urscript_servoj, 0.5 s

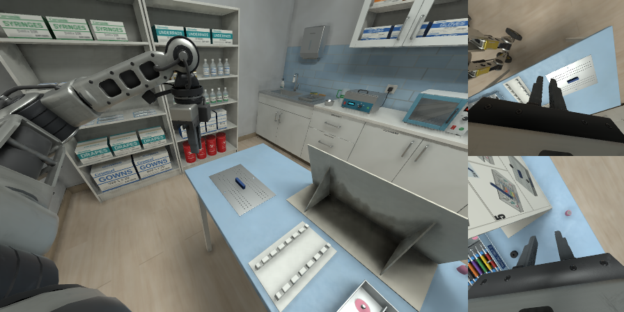R joints 88 67 -98 73 -77 66 -36, 515 -435 134, 22 19 -96, 64 -77 -1, 36. L joints 101 63 -78 106 -78 110 -24, 401 301 320, 0 0 -100, 94 34 0, 14. Torso joints 481. Base. Camera 119 40 533, 74 38 -55, 46 -89 0
servoj([1.5286, 1.1643, -1.7190, 1.2793, -1.3468, 1.1464, -0.6314]) # right
rq_move(172) # right
servoj([1.7696, 1.1021, -1.3627, 1.8491, -1.3667, 1.9154, -0.4268]) # left
rq_move(223) # left
set_torso([0.481])
set_base([0.000, 0.000, 0.0000])

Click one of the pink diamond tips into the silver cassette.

servoj([1.4349, 0.8818, -1.8009, 0.8690, -1.3687, 0.9652, -0.1568]) # right
servoj([1.7678, 1.1035, -1.3636, 1.8509, -1.3676, 1.9132, -0.4267]) # left
set_torso([0.482])
